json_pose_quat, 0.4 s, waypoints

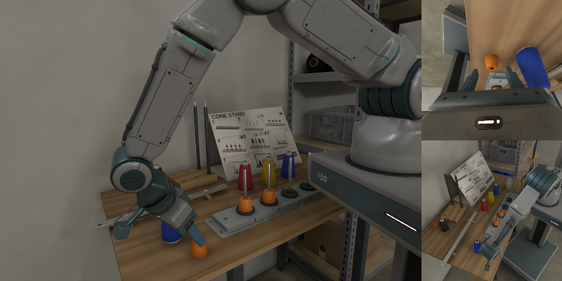R 504 -64 64, -42 -28 -86, 55 -84 0, 62. Base. Camera 534 410 392, -18 -96 -23, -98 20 -5
{"arm": {"position": [0.504, -0.064, 0.064], "rotation": [0.075, 0.924, 0.277, -0.252], "gripper": 0.062}, "base": [0.000, 0.000, 0.000]}

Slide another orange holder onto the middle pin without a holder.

{"arm": {"position": [0.484, -0.078, 0.022]}}
